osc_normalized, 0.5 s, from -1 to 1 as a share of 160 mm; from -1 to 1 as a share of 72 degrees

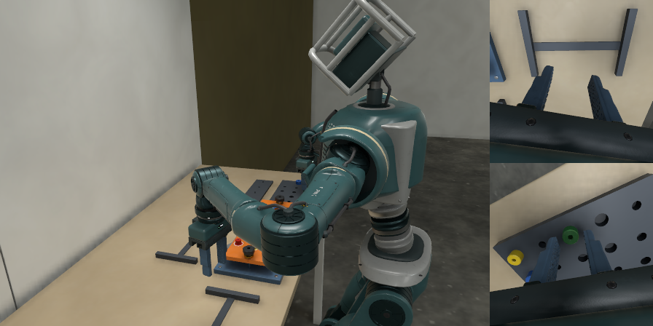R 334 -413 53, 0 1 -100, 7 100 1, 33. L 304 366 167, 0 -1 -100, 12 99 0, 47. Base. Camera -129 1049 699, 42 -84 -34, -90 -44 -4

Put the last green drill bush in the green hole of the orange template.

[0.001, -0.001, -0.082, 0.000, 0.000, 0.000, 0.40, 0.000, 0.000, 0.000, 0.000, 0.000, 0.000, 0.15, 0.000, 0.000, 0.000]
